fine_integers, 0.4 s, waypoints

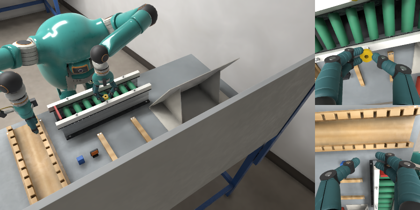R 481 -320 184, 1 0 -100, -100 -1 -1, 31, tips 0 -25 145, 12 24 146, -12 24 146. L 446 0 155, -1 0 -100, 26 97 0, 17, tips 0 17 145, 12 -16 146, -12 -18 146. Base. Camera 1206 -263 984, -53 39 -75, 55 84 5
48098,-32042,18365,-22341,22010,-88,3146,0,-2476,14545,1152,2398,14640,-1151,2361,14610,44645,-23,15541,-4048,-31045,0,1717,0,1730,14466,1152,-1615,14615,-1151,-1778,14613,0,0,0

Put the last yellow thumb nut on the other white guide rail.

48078,-31965,18342,-22343,22006,-92,3084,0,-2472,14551,1151,2409,14634,-1152,2340,14603,44603,306,13162,-3496,-31124,-12,257,0,-207,13592,1151,-108,14028,-1152,-244,14030,-19,4,-2
